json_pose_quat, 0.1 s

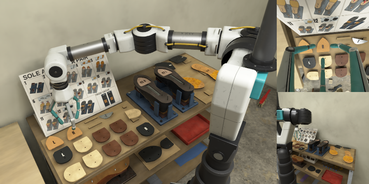R 615 185 85, 0 0 -100, -83 -55 0, 63, tips 0 -38 200, 33 19 200, -33 19 199. Base. Camera -23 622 823, 42 -66 -62, -84 -54 0
{"arm": {"position": [0.615, 0.185, 0.085], "rotation": [0.001, -0.881, 0.472, -0.002], "gripper": 0.063, "thumb": [0.000, -0.038, 0.200], "index": [0.033, 0.019, 0.200], "middle": [-0.033, 0.019, 0.199]}, "base": [0.000, 0.000, 0.000]}

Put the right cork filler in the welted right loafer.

{"arm": {"position": [0.613, 0.185, 0.058], "rotation": [0.001, -0.879, 0.476, -0.001], "gripper": 0.054, "thumb": [0.000, -0.033, 0.199], "index": [0.026, 0.015, 0.198], "middle": [-0.026, 0.015, 0.198]}}
